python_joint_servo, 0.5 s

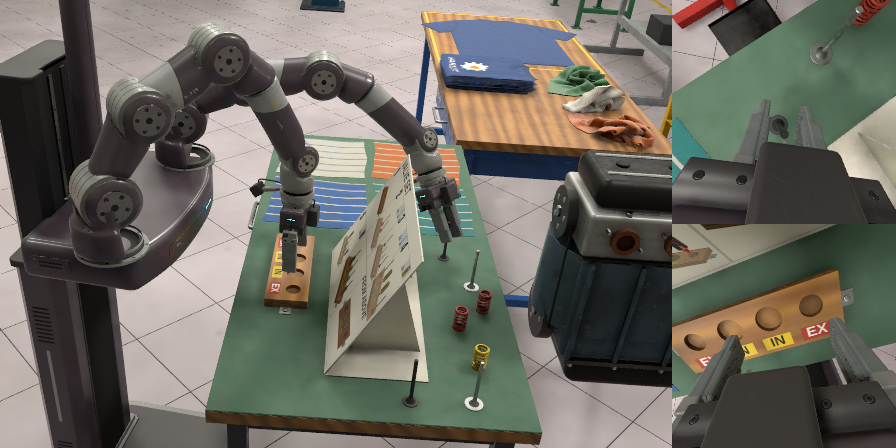R joints -40 26 22 104 0 29 40, 347 50 907, 0 0 -100, 0 -100 0, 94. L joints 14 58 14 58 46 36 -85, 671 244 890, 44 -32 -84, -59 -81 0, 30. Torso joints 705. Base. Camera 605 -1201 1732, -12 85 -51, 98 17 6
right.servo_j([-0.695, 0.457, 0.375, 1.808, -0.002, 0.503, 0.696])
right.gripper.move(0.094)
left.servo_j([0.242, 1.014, 0.246, 1.013, 0.796, 0.626, -1.476])
left.gripper.move(0.030)
torso.move(0.705)
base.move(0.000, 0.000, 0.000)

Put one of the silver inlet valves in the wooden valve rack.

left.servo_j([0.241, 1.012, 0.246, 1.015, 0.794, 0.628, -1.471])
left.gripper.move(0.014)
